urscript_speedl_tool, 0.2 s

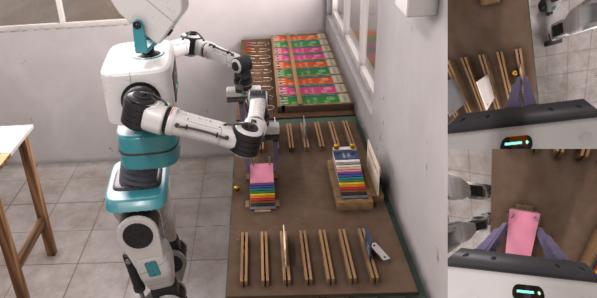R 62 982 1737, 0 100 0, 100 0 -5, 84. L 18 955 2015, 0 100 0, -100 0 5, 6. Base. Camera 1039, -3 46 89, 100 7 0

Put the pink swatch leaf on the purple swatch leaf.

speedl(in_tool([0.000, 0.000, 0.000, 0.00, 0.00, 0.00]), a=5) # right
rq_move(56) # right
speedl(in_tool([0.000, 0.000, 0.000, 0.00, 0.00, 0.00]), a=5) # left
rq_move(255) # left
set_base([0.000, 0.000, 0.00])
